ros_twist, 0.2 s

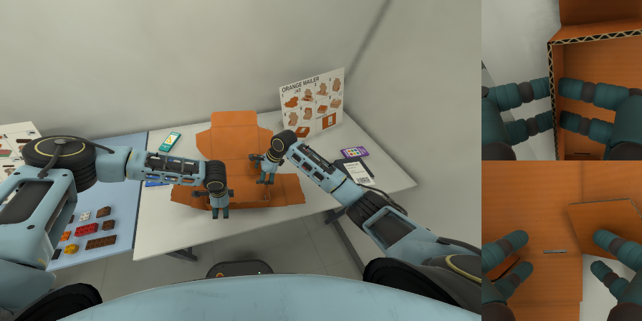R 485 -118 42, 1 26 -97, 100 -4 0, 60, tips 19 -39 121, 19 37 121, -19 39 121, -19 -39 121. L 357 50 38, -4 -1 -100, 100 -4 -4, 0, tips 19 2 105, 19 -10 106, -19 -10 105, -19 3 105. Base. Head -4 54. Camera 125 -5 651, 59 -4 -81, -7 -100 0

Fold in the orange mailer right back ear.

right_twist: {linear: {x: 0.040, y: -0.098, z: 0.106}, angular: {x: 0.00, y: 0.00, z: 0.00}}
right_gripper: {position: 0.073}
right_thumb: {thumb_x: 0.000, thumb_y: -0.020, thumb_z: 0.025}
right_index: {index_x: 0.000, index_y: 0.015, index_z: 0.026}
right_middle: {middle_x: 0.000, middle_y: 0.005, middle_z: 0.010}
right_ring: {ring_x: 0.000, ring_y: -0.005, ring_z: 0.010}
left_twist: {linear: {x: 0.000, y: 0.000, z: 0.000}, angular: {x: 0.00, y: 0.00, z: 0.00}}
left_gripper: {position: 0.000}
left_thumb: {thumb_x: 0.000, thumb_y: 0.000, thumb_z: 0.000}
left_index: {index_x: 0.000, index_y: 0.000, index_z: 0.000}
left_middle: {middle_x: 0.000, middle_y: 0.000, middle_z: 0.000}
left_ring: {ring_x: 0.000, ring_y: 0.000, ring_z: 0.000}
cmd_vel: {linear: {x: 0.000, y: 0.000}, angular: {z: 0.00}}
head: {pan: 0.00, tilt: 0.00}
